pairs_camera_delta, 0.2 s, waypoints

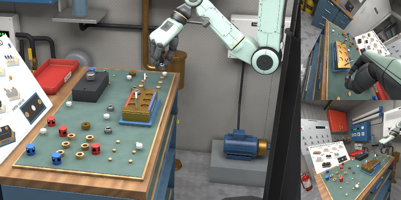R 41 -133 1636, -13 83 54, -76 27 -59, 10, tips 20 35 148, 21 75 150, 8 54 76, -14 51 68. Base. Camera 720, 1 -90 -43

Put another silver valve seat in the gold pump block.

position x=-16 y=+19 z=-40 rotation rx=-0.6 ry=-0.3 rz=+0.2 grip=-10 thumb thumb_x=+1 thumb_y=+9 thumb_z=-2 index index_x=+1 index_y=-9 index_z=-3 middle middle_x=+0 middle_y=+0 middle_z=+0 ring ring_x=+0 ring_y=-1 ring_z=+0
